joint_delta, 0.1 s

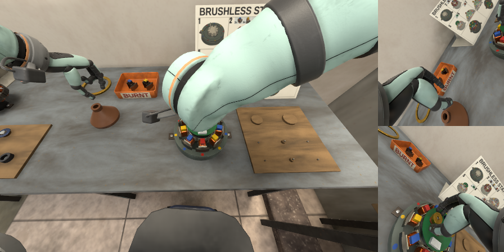R joints 151 40 -108 126 106 -76 139, 425 10 949, -1 0 -100, 100 -2 -1, 30, tips 13 18 105, 21 60 105, 6 61 105. L joints 122 106 -87 131 112 -73 61, 465 273 1002, 0 0 -100, -96 26 0, 16, tips 13 -19 104, 13 -59 105, 6 -36 62. Torso joints 139. Base. Head 3 41. Camera 213 7 1232, 54 4 -84, 6 -100 -1

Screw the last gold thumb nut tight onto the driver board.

R395608564543364597219501t500500500i500500500m500500500 L500500500500500500500501t500500500i500500500m500499500 B500500500 E500500
